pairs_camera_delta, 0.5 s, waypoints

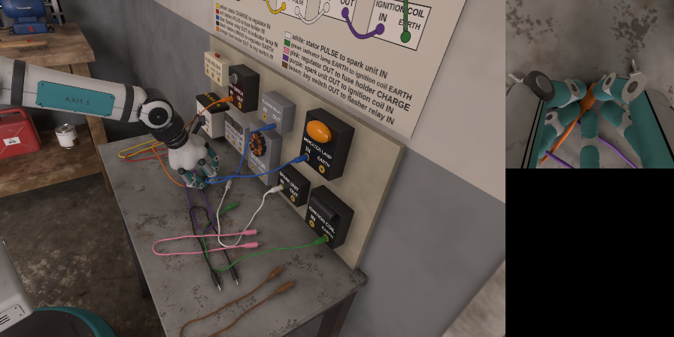R -126 23 855, 34 60 73, 24 69 -68, 21, tips 0 -19 146, 17 -5 146, 11 15 146, -10 14 146, -17 -5 146. Base. Camera 553, 5 -80 -59

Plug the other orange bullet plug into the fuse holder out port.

position x=+12 y=-3 z=+5 rotation rx=+1.1 ry=+1.2 rz=-1.5 grip=-11 thumb thumb_x=+0 thumb_y=+5 thumb_z=-2 index index_x=-7 index_y=+2 index_z=-3 middle middle_x=-5 middle_y=-7 middle_z=-3 ring ring_x=+5 ring_y=-6 ring_z=-3 little little_x=+8 little_y=+3 little_z=-3 | base forward=+0 left=+0 turn_left=+0.0
